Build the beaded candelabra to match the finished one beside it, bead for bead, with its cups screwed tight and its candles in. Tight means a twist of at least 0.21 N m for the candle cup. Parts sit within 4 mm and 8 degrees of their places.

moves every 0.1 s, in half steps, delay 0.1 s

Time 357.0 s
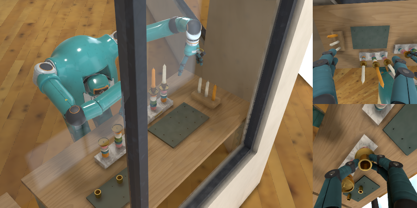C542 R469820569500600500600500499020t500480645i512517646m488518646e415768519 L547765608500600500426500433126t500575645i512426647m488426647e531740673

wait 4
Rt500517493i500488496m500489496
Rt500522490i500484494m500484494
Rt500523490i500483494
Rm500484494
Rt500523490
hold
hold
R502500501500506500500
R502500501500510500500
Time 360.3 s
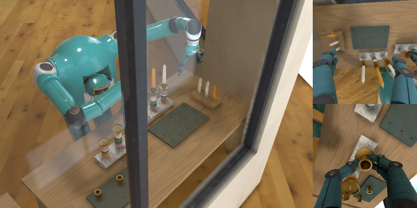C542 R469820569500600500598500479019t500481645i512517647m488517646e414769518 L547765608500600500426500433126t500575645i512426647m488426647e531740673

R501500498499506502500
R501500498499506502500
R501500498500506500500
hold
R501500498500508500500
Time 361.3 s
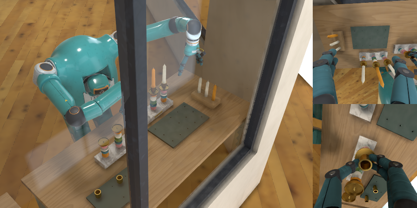C542 R469820569500600500594500466019t500481645i512517647m488517646e414769519 L547765608500600500426500433126t500575645i512426647m488426647e531740673

R501500498498514499500
R501500498498514499500
R501498498499510502500
hold
R501500498500506500500
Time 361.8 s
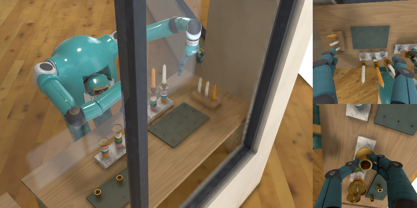C542 R469820569500600500591500457019t500481645i512517647m488517646e415769519 L547765608500600500426500433126t500575645i512426647m488426647e531740673

hold
R501500498500506500500
R503500499500506500500
R503500499500508500500
R500500500500512500500
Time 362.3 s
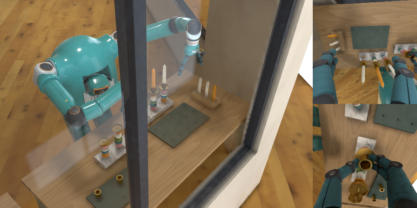C542 R469820569500600500589500454019t500480645i512516647m488517646e415769519 L547765608500600500426500433126t500575645i512426647m488426647e531740673

R500500500500514500500
R503500499500514500500
R501500498500512500500
R501500498500512500500
R501500498500514500500
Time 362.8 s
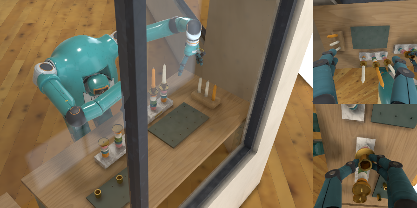C542 R469820569500600500584500445019t500481645i512517647m488517646e415770519 L547765608500600500426500433126t500575645i512426647m488426647e531740673

R501500498500514500500
R501500498500512500500
R500500500500512500500
R501500498500514500500
R501500498500514500500
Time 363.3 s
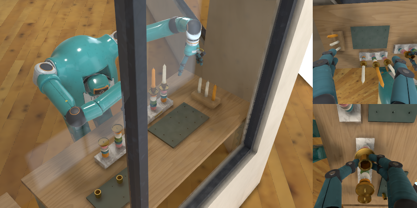C542 R469820569500600500577500437019t500481645i512517647m488517646e414770519 L547765608500600500426500433126t500575645i512426647m488426647e531740673

R501500498500510500500
R501500498500506500500
R501500498500506500500
hold
R500500500500506500500
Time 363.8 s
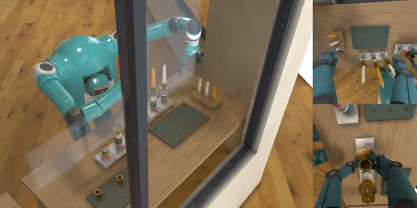C542 R469820569500600500573500431019t500480645i512516647m488517646e414770519 L547765608500600500426500433126t500575645i512426647m488426647e531740673

R500500500500506500500
R501500498499508502500
R501500498499512502500
R501500498500510500500
R501500498500506500500
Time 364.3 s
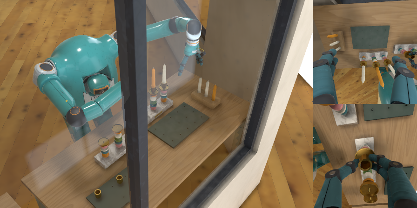C542 R469820569499600500568500427019t500480645i512516647m488517646e415770519 L547765608500600500426500433126t500575645i512426647m488426647e531740673

R501500498500506500500
R501500498500506500500
R501500498500506500500
R501500498500506500500
R501500498500508500500
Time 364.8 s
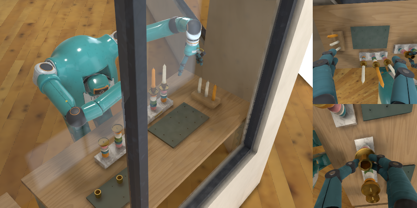C542 R469820569500600500565500424019t500480645i512516647m488517646e415770519 L547765608500600500426500433126t500575645i512426647m488426647e531740673

R500500500500512500500
R501500498500514500500
R501500498500512500500
R501500498500510500500
R501500498500508500500
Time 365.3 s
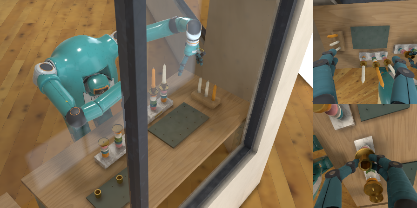C542 R469820569500600500559500419019t500480645i512516647m488517646e415771519 L547765608500600500426500433126t500575645i512426647m488426647e531740673

R501500498500506500500
R501500498500506500500
R501500498500506500500
R501500498500506500500
hold
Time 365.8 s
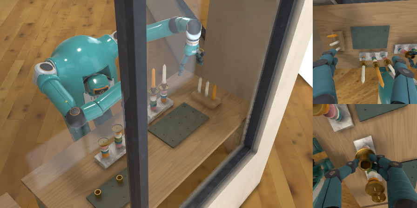C542 R469820569500600500555500416019t500480645i512516647m488517646e415771519 L547765608500600500426500433126t500575645i512426647m488426647e531740673

R501500498500506500500
hold
R501500498500506500500
R500500500500506500500
R500500500499506502500
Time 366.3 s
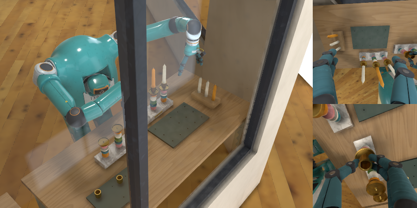C542 R469820569500600500552500414019t500480645i512516647m488517646e415771519 L547765608500600500426500433126t500575645i512426647m488426647e531740673

R501500498499508502500
R501500498500512500500
R501500498500510500500
R501500498500508500500
R501500498500506500500
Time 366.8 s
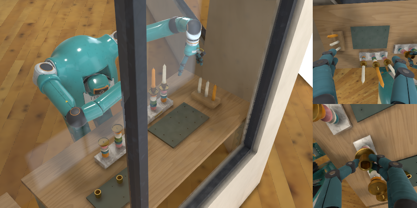C542 R469820569500600500546500411020t500480645i512516647m488517646e415771519 L547765608500600500426500433126t500575645i512426647m488426647e531740673

R500500500500498500500
hold
hold
hold
hold
R501500498500504500500
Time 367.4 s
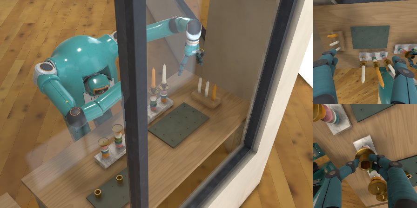C542 R469820569500600500547500412019t500481645i512517647m488517646e415771519 L547765608500600500426500433126t500575645i512426647m488426647e531740673

R501500498500508500500
R501500498500510500500
R501500498500508500500
R501500498500508500500
R501500498500508500500
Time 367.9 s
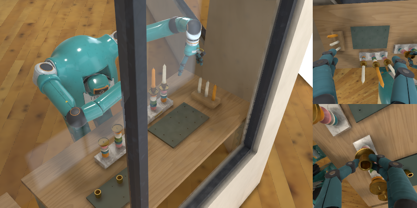C542 R469820569500600500543500409020t500480645i512516647m488518646e415771519 L547765608500600500426500433126t500575645i512426647m488426647e531740673

R501500498500508500500
hold
R501500498500504500500
R501500498500504500500
hold
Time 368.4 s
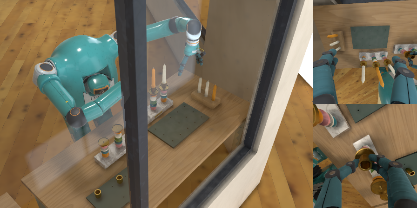C542 R469820569500600500539500408020t500480645i512516647m488518646e415771519 L547765608500600500426500433126t500575645i512426647m488426647e531740673

R501500498500504500500
hold
hold
Rt500512496i500491497m500491497
Rt500499500i500499500m500499500
Rt500499500i500502500m500501500
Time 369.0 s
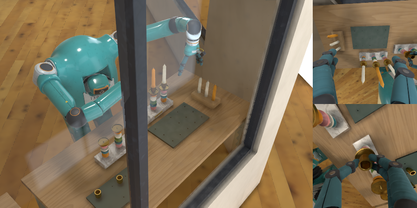C542 R469820569500600500538500407020t500480645i512516647m488518646e415771519 L547765608500600500426500433126t500575645i512426647m488426647e531740673

R500500500t500498500i500503500m500503500
Rt500498500i500504500m500504500
Rt500496500i500508500m500506500
Rt500495500
Rt500498500i500504500
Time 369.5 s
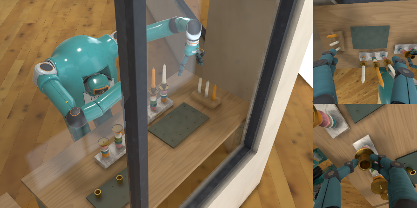C542 R469820569500600500537500407028t500476646i512521647m488522647e415771519 L547765608500600500426500433126t500575645i512426647m488426647e531740673

hold
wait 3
R500496500
R500490500
R500478500
R500470500
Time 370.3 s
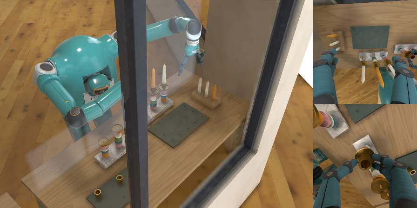C542 R470819569500600500537500407034t500474646i512525647m488525647e415771519 L547765608500600500426500433126t500575645i512426647m488426647e531740673

R501466498e503464499
R503464495500496500500e500450496
R504470488500490500500
R505480480500484500500
R509488473500476500500
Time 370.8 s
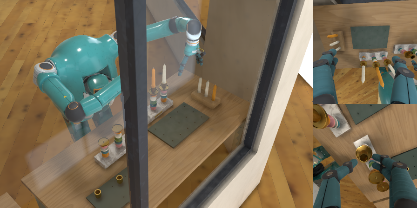C542 R470810568500600499540500408034t500474646i512525647m488525647e415762518 L547765608500600500426500433126t500575645i512426647m488426647e531740673

R511494465500470500500
R510500462500468500500
R510502462500466500500
R512504463500466500500
R512504463500468500500
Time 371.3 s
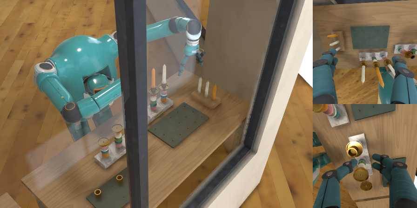C542 R472809559500600500564500423034t500474646i512525647m488525647e412761516 L547765608500600500426500433126t500575645i512426647m488426647e531740673

R512502463500468500500
R512502463500466500500
R512502463500466500500
R512500463500468500500
R512500462500468500500
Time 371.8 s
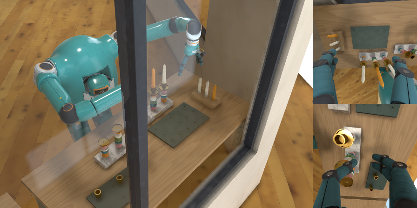C542 R476809548500600500585500447034t500474646i512525647m488525647e410762515 L547765608500600500426500433126t500575645i512426647m488426647e531740673

R511502461498468499500
R505508458498468499500
R498512454500468500500
R487520449500470500500
R479526443500470500500e465506480
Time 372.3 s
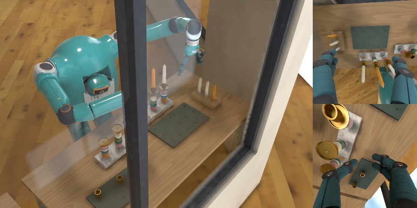C542 R477811537500600500597500475034t500474646i512525647m488525647e407762513 L547765608500600500426500433126t500575645i512426647m488426647e531740673

R472530439500472500500
R469530436500472500500
R469532436500472500500
R470532434500472500500
R469534436500472500500
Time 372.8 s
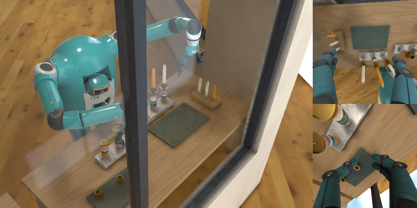C542 R470819520500600500600500502034t500474646i512525647m488525647e397765508 L547765608500600500426500433126t500575645i512426647m488426647e531740673

R469534436500472500500
R469534436498472499500
R471536441498474499500
R476538450500478500500
R481540457500482500500
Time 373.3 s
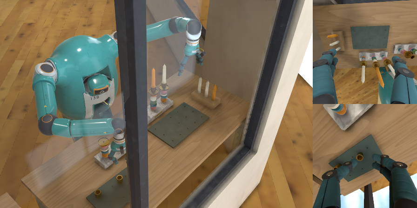C542 R462828503500600500596500528034t500474646i512525647m488525647e387769505 L547765608500600500426500433126t500575645i512426647m488426647e531740673

R487544473500488500500
R494544486500494500500
R498540495
R500534500
R498524499
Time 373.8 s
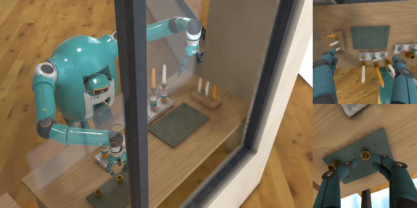C542 R459840496500600501593500538034t500474646i512525647m488525647e385775505 L547765608500600500426500433126t500575645i512426647m488426647e531740673

R498516499
hold
hold
hold
R500504500
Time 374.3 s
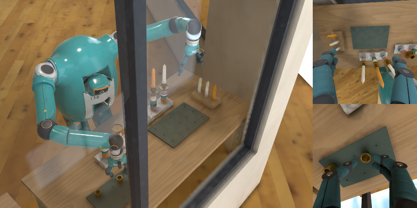C542 R458844496500600500593500538034t500474646i512525647m488525647e385777505 L547765608500600500426500433126t500575645i512426647m488426647e531740673

R500510500
R500518500
R502524501
R502528501498498499500
R501526498
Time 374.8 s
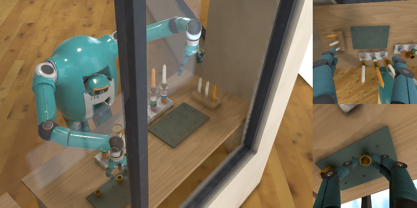C542 R459848496500600500593500538034t500474646i512525647m488525647e385779506 L547765608500600500426500433126t500575645i512426647m488426647e531740673

R501518498
R500512500
R500506500
hold
R500500500
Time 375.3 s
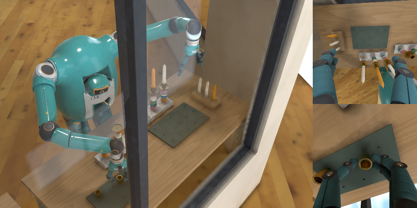C542 R459852496500600500592500538034t500474646i512525647m488525647e386781507 L547765608500600500426500433126t500575645i512426647m488426647e531740673

hold
Rt500505500i500495500m500496500
Rt500506500i500494500m500495500
Rt500506500i500494500m500495500
Rt500506500i500494500m500495500
Rt500501500i500499500m500495500
Ri500499499m500495500
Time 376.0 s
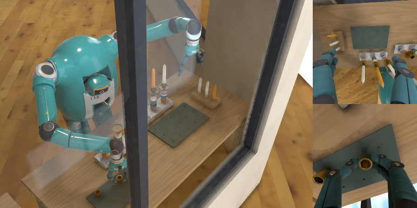C542 R459852496500600500592500538024t500479646i512520648m488520647e386781507 L547765608500600500426500433126t500575645i512426647m488426647e531740673

Rt500504498i500496498m500499499
Rt500508497i500493498m500497499
Rt500510497m500497498
hold
Rt500508498i500493498m500495498
